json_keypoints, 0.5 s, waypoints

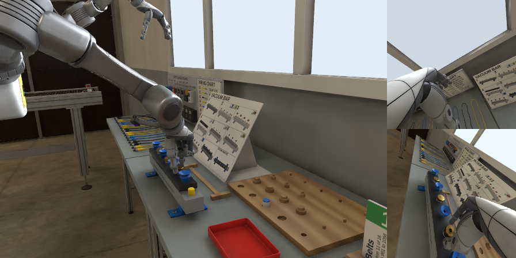R 476 -524 98, 0 0 -100, 78 62 0, 22, tips 14 24 134, 17 76 136, 7 48 70, -11 46 63. L 674 -30 506, 0 0 -100, -100 0 0, 104, tips 9 10 133, 25 -112 135, 6 -113 135, -11 -113 131. Camera 85 -1242 415, 51 82 -24, 84 -54 -5
{"right": {"points": [475.2, -524.2, 218.2, 459.2, -536.7, 98.1, 491.9, -510.7, 98.3], "thumb": [14.2, 24.0, 134.1], "index": [16.5, 76.0, 135.7], "middle": [6.9, 48.0, 70.3], "ring": [-11.0, 46.1, 62.9]}, "left": {"points": [674.2, -29.8, 625.7, 612.1, -29.6, 505.8, 735.8, -29.5, 505.6], "thumb": [8.8, 9.9, 133.1], "index": [24.9, -112.5, 134.8], "middle": [6.5, -112.6, 135.3], "ring": [-11.4, -113.2, 131.3]}}

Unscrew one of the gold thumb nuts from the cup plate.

{"right": {"points": [475.4, -526.0, 217.4, 457.1, -536.0, 97.4, 494.1, -516.7, 97.4], "thumb": [14.5, 24.0, 134.0], "index": [16.6, 77.4, 135.7], "middle": [6.9, 47.7, 78.9], "ring": [-10.9, 43.5, 70.7]}, "left": {"points": [674.1, -29.8, 625.7, 612.0, -29.6, 505.8, 735.7, -29.6, 505.6]}}
